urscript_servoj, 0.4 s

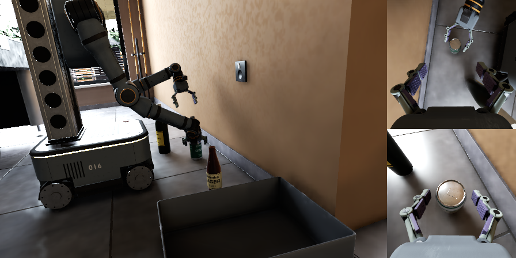R joints 13 -7 46 54 -53 -102, 489 23 95, 26 74 -62, 94 -33 0, 92. L joints 11 4 97 34 -100 -72, 490 125 291, 9 -49 -87, -99 -17 0, 106. Torso joints 182. Camera 146 -1145 508, 27 93 -26, 95 -30 -9
servoj([0.2313, -0.1305, 0.8113, 0.9449, -0.9293, -1.7757]) # right
rq_move(34) # right
servoj([0.1858, 0.0718, 1.7013, 0.5981, -1.7525, -1.2561]) # left
rq_move(0) # left
set_torso([0.182])

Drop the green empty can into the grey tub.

servoj([0.2374, -0.1322, 0.7955, 0.9475, -0.9205, -1.7825]) # right
rq_move(104) # right
servoj([0.1862, 0.0724, 1.7005, 0.5991, -1.7525, -1.2561]) # left
